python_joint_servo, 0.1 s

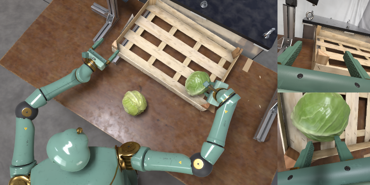R joints 73 126 -47 81 -73 82 -115, 429 -699 871, 49 -5 -87, 71 -56 43, 48. L joints 141 -10 -113 64 -6 -22 -41, 755 -252 915, 61 -79 -1, -79 -61 0, 96. Torso joints 6. Camera 192 -272 1912, 28 -7 -96, -23 -97 0
right.servo_j([1.276, 2.205, -0.826, 1.408, -1.281, 1.427, -2.009])
right.gripper.move(0.048)
left.servo_j([2.462, -0.168, -1.972, 1.126, -0.110, -0.379, -0.720])
left.gripper.move(0.096)
torso.move(0.006)

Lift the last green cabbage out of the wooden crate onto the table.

right.servo_j([1.276, 2.194, -0.832, 1.400, -1.279, 1.423, -2.015])
left.servo_j([2.461, -0.169, -1.973, 1.122, -0.111, -0.377, -0.720])
